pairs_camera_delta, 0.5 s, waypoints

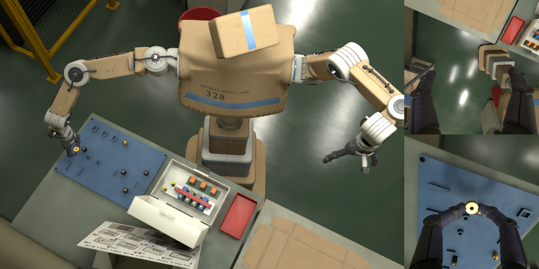R -563 66 1830, 1 43 90, 21 -88 42, 17, tips 0 -17 145, 0 17 146. L 464 86 1281, 2 43 90, -100 -6 5, 126, tips 0 75 146, 0 -74 147. Base. Camera 1718, -1 -43 -90

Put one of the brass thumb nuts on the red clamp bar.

R: position x=+142 y=+40 z=-72 rotation rx=-0.3 ry=-15.3 rz=-32.1 grip=-15 thumb thumb_x=+0 thumb_y=+16 thumb_z=-7 index index_x=+0 index_y=-23 index_z=-10 | L: position x=+0 y=+0 z=+0 rotation rx=-0.1 ry=-0.1 rz=+0.0 | base forward=+0 left=+0 turn_left=+0.0
